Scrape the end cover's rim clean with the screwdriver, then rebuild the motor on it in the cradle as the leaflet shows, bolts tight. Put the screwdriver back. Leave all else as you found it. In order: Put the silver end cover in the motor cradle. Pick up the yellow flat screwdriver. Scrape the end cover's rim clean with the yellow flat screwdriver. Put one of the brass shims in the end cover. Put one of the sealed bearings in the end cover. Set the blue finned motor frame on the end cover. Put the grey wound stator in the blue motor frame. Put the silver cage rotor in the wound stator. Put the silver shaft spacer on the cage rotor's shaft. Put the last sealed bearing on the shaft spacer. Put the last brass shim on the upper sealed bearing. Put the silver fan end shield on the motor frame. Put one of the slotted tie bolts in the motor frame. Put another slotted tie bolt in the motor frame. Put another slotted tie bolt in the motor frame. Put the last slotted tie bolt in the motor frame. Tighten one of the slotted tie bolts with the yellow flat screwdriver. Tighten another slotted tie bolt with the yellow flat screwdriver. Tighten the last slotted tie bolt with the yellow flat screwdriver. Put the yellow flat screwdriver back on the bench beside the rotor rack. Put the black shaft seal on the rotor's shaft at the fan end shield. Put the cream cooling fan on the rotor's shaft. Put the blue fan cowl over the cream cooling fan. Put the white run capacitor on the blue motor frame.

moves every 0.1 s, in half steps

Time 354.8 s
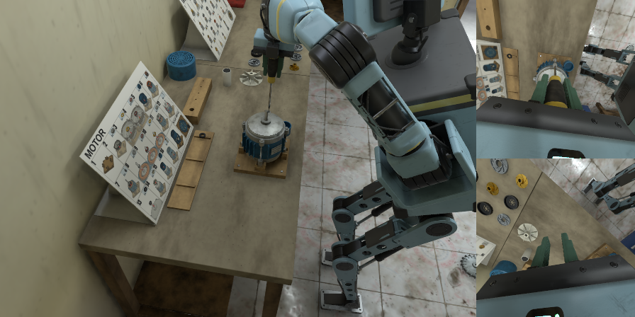C548 R550672556500600500565500424024e612637597 L526657483500600505598501483029e551593408

L498518501
L500516500500534500500e472524490
L504514499500588500500e455540484
L503514497499612498500e455544486
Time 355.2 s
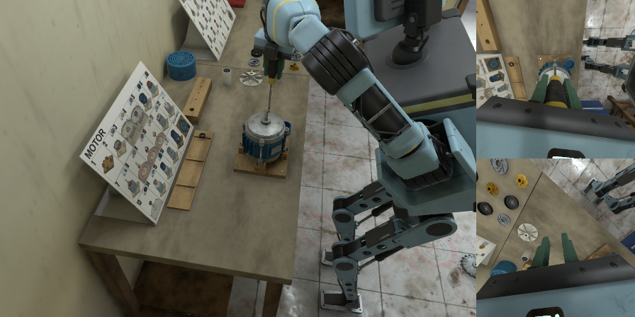C548 R550672556500600500565500424024e612637597 L527658483501600505586501449029e547596407

L503514497499618498500e460544492
L502514495502620499500e465542493
L502514495502620499500e469540497
L500514496499620498500e470542501
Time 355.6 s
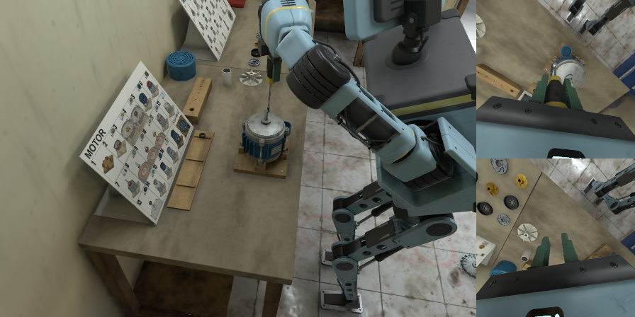C548 R550672556500600500565500424024e612637597 L527658482504600501515501401029e541604405

L500514496499620498500e474538504
L498514494501620497500e477534503
L498514494501620497500e478536504
L496514495501620497500e478536504
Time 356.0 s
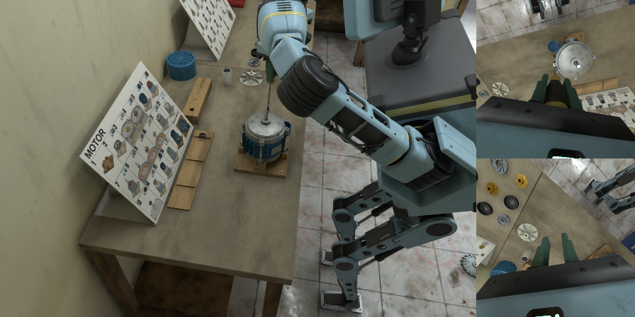C548 R550673556500600500565500424024e612637597 L527658481503600497432500426029e536610406

L495514498499620496500e481536506
L495514498499618496500e483532507
L496514500499618498500e485530506
L496514500499620498500e486528503
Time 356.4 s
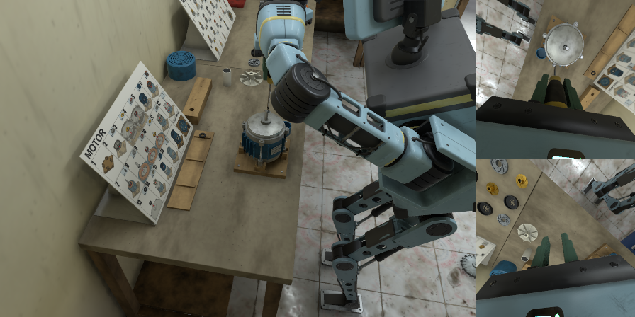C548 R550673556500600500565500424024e612637597 L526658481499600495400499506029e534615407

L494514500499620496500e486528503
L494514502499620496500e486530501
L495514504497620497500e487530501
L495514504497620499500e487530501
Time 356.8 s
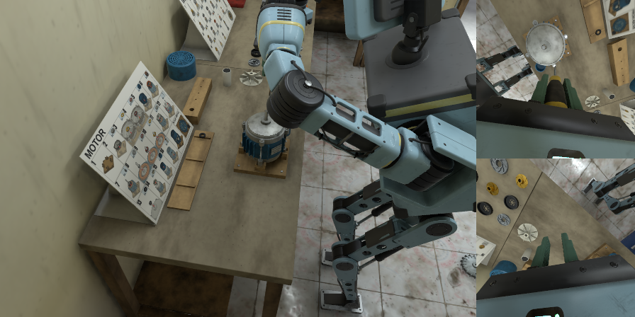C548 R550673556500600500565500424024e612637597 L526658481495600497442499581029e532620408

L498514505497620499500e488528498
L498514505497620499500e489526500
L500514504497620499500e489526500
L500514504497618499500e488530498
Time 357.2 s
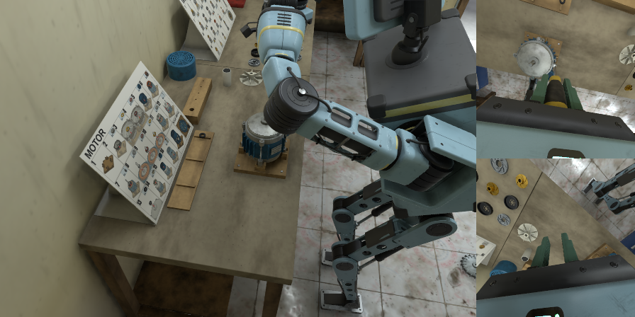C548 R550672556500600500565500424024e612637597 L525658482494600502527500596029e530624408

L500514504497618499500e489530500
L501514504497620499500e491526499
L503514503497616499500e492526501
L501514502499580498500e493522499
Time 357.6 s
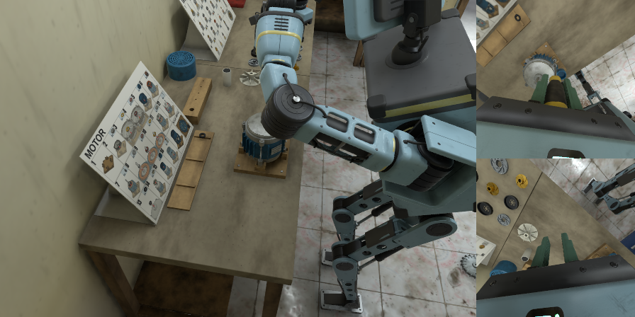C548 R550672556500600500565500424024e612637597 L526658483497600505590501544029e528628408

hold
L497514499500508500500
hold
hold
L497506499
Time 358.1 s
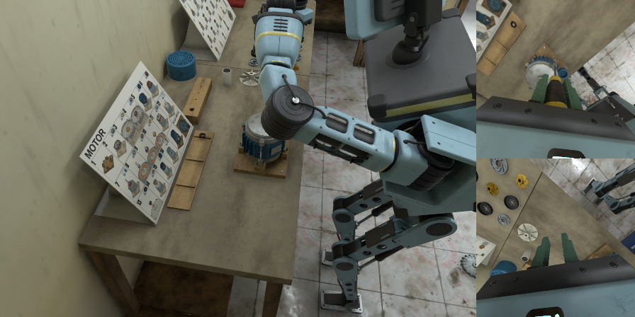C548 R550672556500600500565500424024e612636597 L526658483497600505592501538029e528629408

L498496501499498498500e506482498
L496492500500460500500e511464496
L496492495500414500500e510468494
L496496495500390500500e510472498
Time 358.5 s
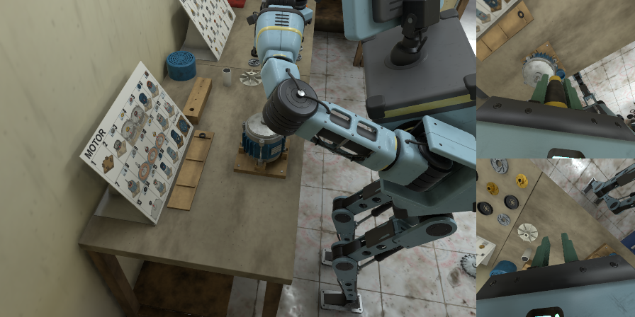C548 R550672556500600500565500424024e612637597 L525657483496600504576500565029e530624407

L495500493500384500500
L497500493500384500500
L498500494500384500500e512476502
L500500494500384500500
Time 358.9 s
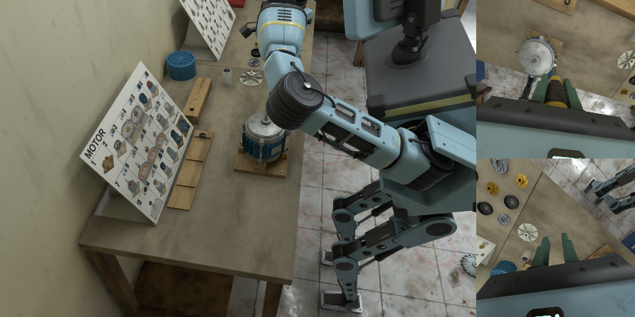C548 R550673556500600500565500424024e612637597 L525657482495600500497500600029e532619407

L504500494500384500500e512476504
L504500494499384498500
L505498496499382498500e512478504
L506498498500382500500
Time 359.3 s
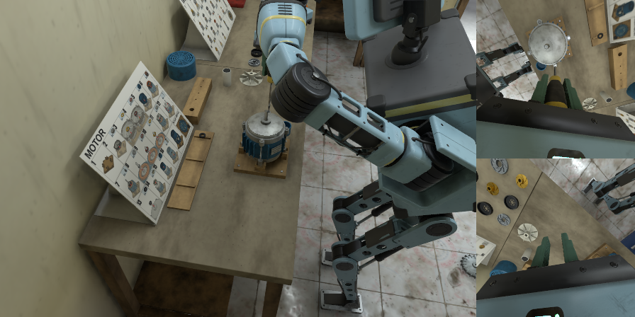C548 R550672556500600500565500424024e612637597 L526657481498600495420501561029e534614408

L506500498500384500500e513476501
L506502500500390500500
L506500500500396500500
L505498502500394500500
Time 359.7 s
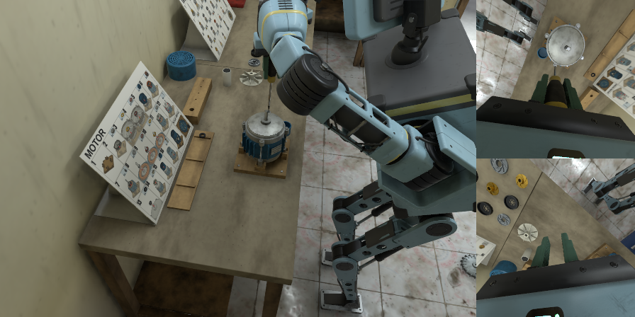C548 R550672556500600500565500424024e612637597 L527657481501600495402500481029e537610408

L505498502500388500500
L506500504500384500500e516476496
L504500505502384499500
L502498506502384499500e519470494
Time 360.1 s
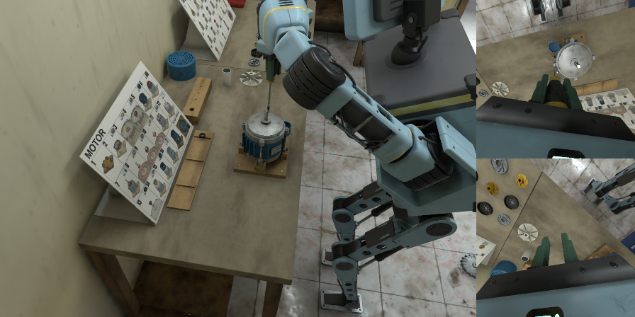C548 R550673556500600500565500424024e612637597 L527657482505600498451501413029e540605407

L502500506500384500500
L500500506500384500500e526468500
L498500505500384500500
L498498505500384500500e531466503
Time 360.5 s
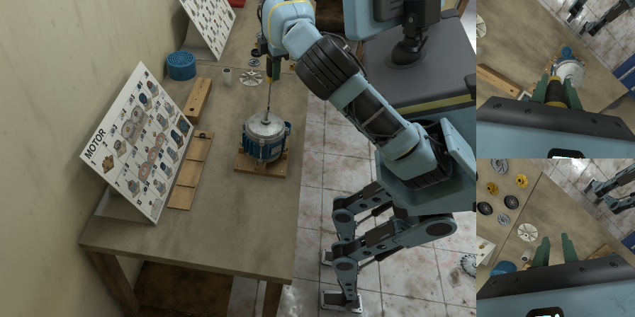C548 R550673556500600500565500424024e612637597 L527657483505600503537501407029e545599407

L496500506500384500500
L495500504500384500500e540464510
L494500502500384500500
L494504502500410500500
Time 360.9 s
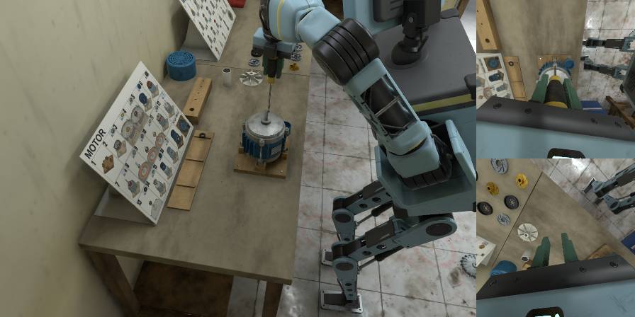C548 R550673556500600500565500424024e612637597 L526657483501600505595500470029e553591409

L498516501500458500500
L501518497500516500500e470524489
L504514499500572500500e441548476
L503514497500608500500e442552480
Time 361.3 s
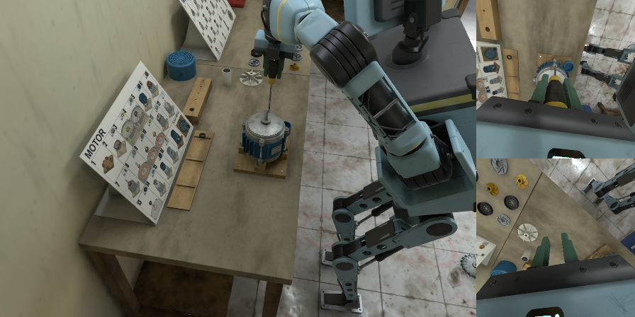C548 R550672556500600500565500424024e612637597 L527658483500600505594501465029e549594407

L502514495499618498500e454546488
L502514495499618498500e461544494
L502514495500620500500e466540496
L500514494500620500500e470540499
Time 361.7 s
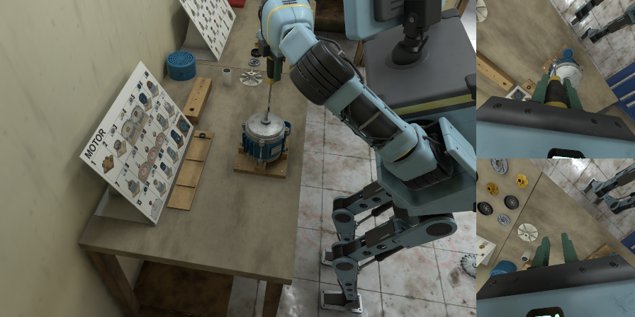C548 R550672556500600500565500424024e612637597 L527658482504600502532501405029e541603406

L498514494501620497500e472540500
L496514495501620497500e475538501
L496514495499620498500e478534504
L497514497499620498500e480534504
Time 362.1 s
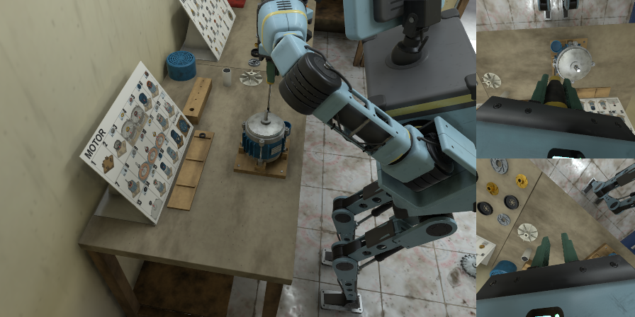C548 R550672556500600500565500424024e612637597 L527658481504600497447500415029e537609407

L497514497501620497500e482532503
L495514498501620497500e482534503
L495514498501620497500e481534501
L494514500499620498500e484530504
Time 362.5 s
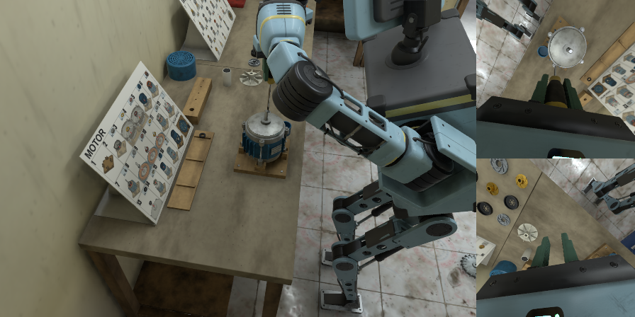C548 R550672556500600500565500424024e612637597 L527658481500600495401499488029e534614407

L494514502499620496500e486530503
L494514502499620496500e486530501
L495516504499620498500e487526499
L495514504499620496500
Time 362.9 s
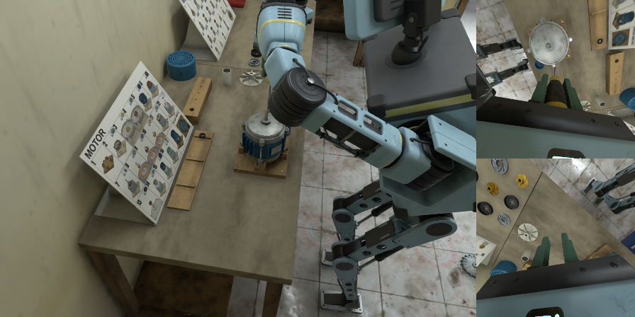C548 R550672556500600500565500424024e612636597 L526658481495600496429499570029e532619408

L498514505497618497500
L498514505497618499500e488528498
L500514504497620499500e489526500
L500514504497620499500e488530498
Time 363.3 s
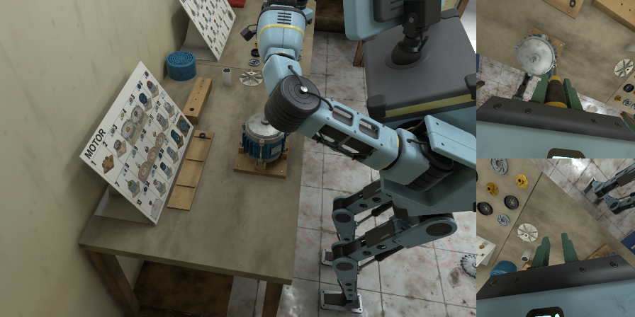C548 R550673556500600500565500424024e612637597 L525658482493600501509500600029e530623407

L501514504497620499500e489528500
L501514504497620499500e490528502
L503514503497620499500e492524501
L501514502497592499500
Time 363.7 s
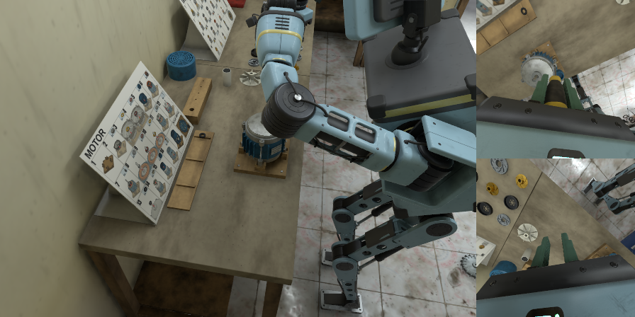C548 R550673556500600500565500424024e612637597 L526658483496600505583501555029e528628407

L500514500499544498500
hold
hold
L497504499
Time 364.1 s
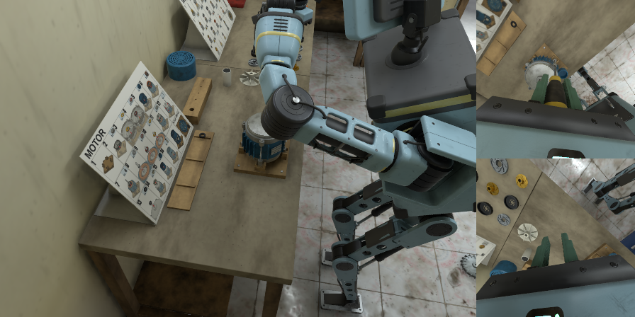C548 R550672556500600500565500424024e612637597 L526658483497600505592501539029e528629408

L497494499497494499500e507480495
L497492497500454500500e511462496
L496492495501408502500e511466496
L496498495500388500500e510474498
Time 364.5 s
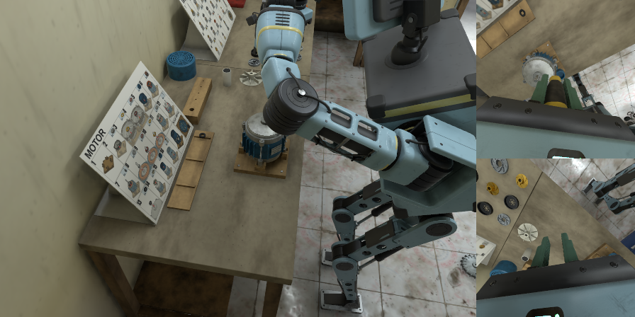C548 R550672556500600500565500424024e612637597 L525657482495600504573501569029e530623407

L496500495500384500500
L496500495500382500500e511476500
L500500494500384500500
L501498493500384500500e512476504
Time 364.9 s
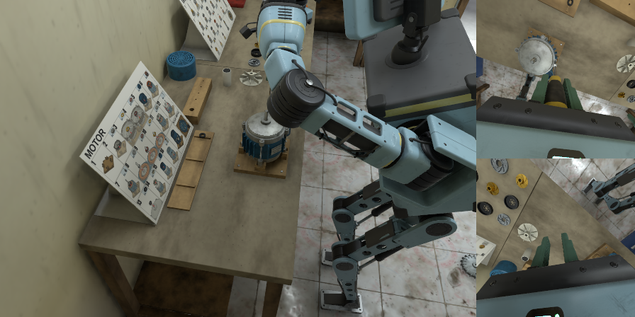C548 R550672556500600500565500424024e612636597 L525657482494600499493501600029e532618407

L502500495500384500500
L502500495500384500500e513476501
L505500496500384500500
L506498498500384500500e513478501
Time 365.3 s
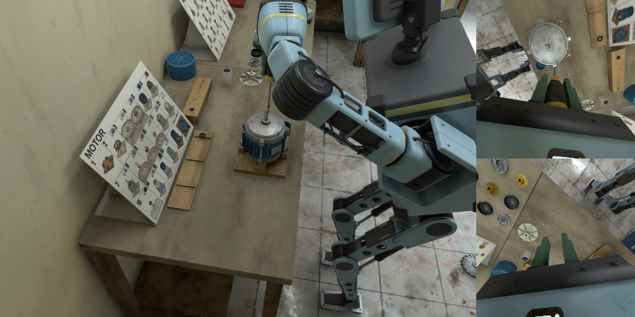C548 R550672556500600500565500424024e612637597 L526657481497600495418500557029e535613408

L506500498500384500500
L506500498500388500500
L506500500502396499500
L505500502502394499500
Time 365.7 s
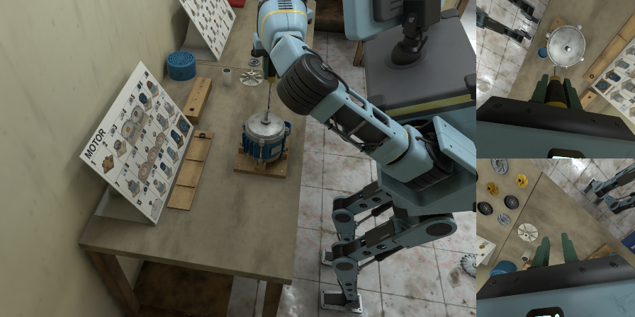C548 R550672556500600500565500424024e612637597 L527657481502600495403501477029e537610407

L505500502500388500500e516474498
L504500505500384500500
L505498507500384500500e518474497
L502500506500384500500e522470496
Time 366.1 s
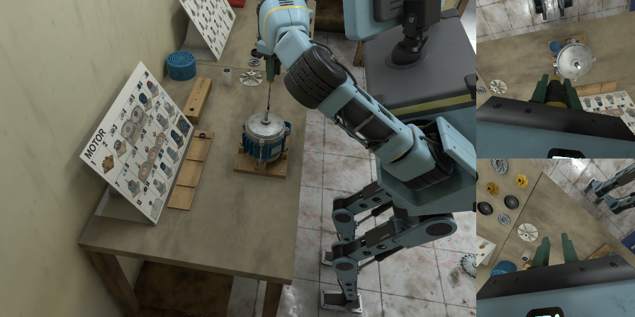C548 R550672556500600500565500424024e612637597 L527657482505600498455500411029e540604407

L502500506500384500500
L500498506502384499500e525468499
L498500505500384500500
L498500505500384500500e534466504
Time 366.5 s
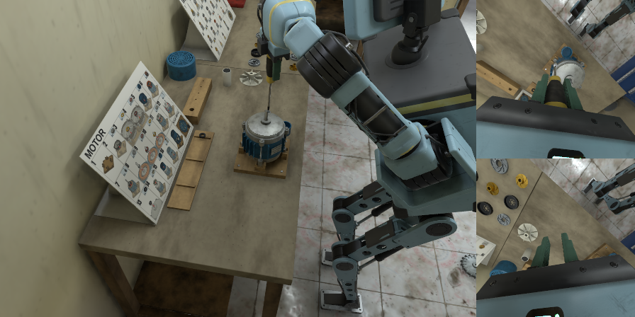C548 R550672556500600500565500424024e612637597 L527657483505600503541501409029e546598407

L498500505500384500500
L495498504500384500500e541466511
L494500502500384500500
L494506502501418502500
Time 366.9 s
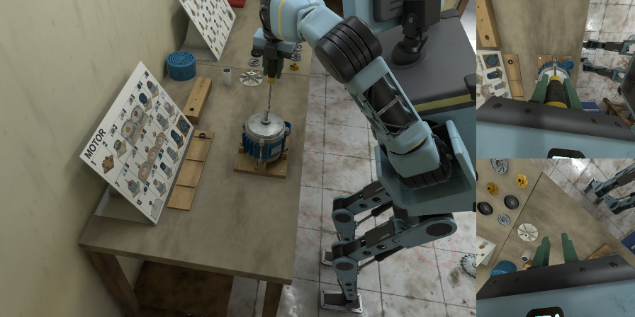C548 R550673556500600500565500424024e612637597 L526657483501600505597500474029e554590410

L496516500
L502516499500528500500e459530484
L504514499500578500500e436550476
L503514497499604498500e443550482
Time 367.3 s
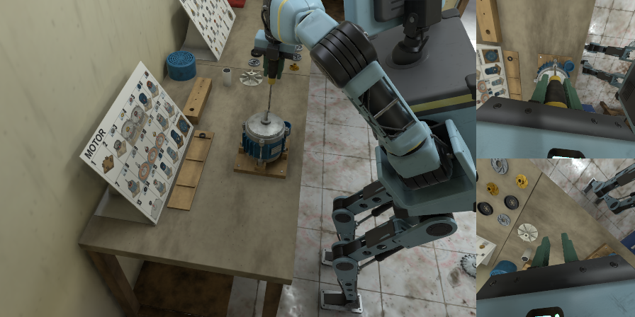C548 R550672556500600500565500424024e612637597 L527658483500600505592502462029e549594407

L502514495499612498500e455544490
L502514495499614498500e464540495
L501512493499614498500e467540498
L500512494500614500500e470538499
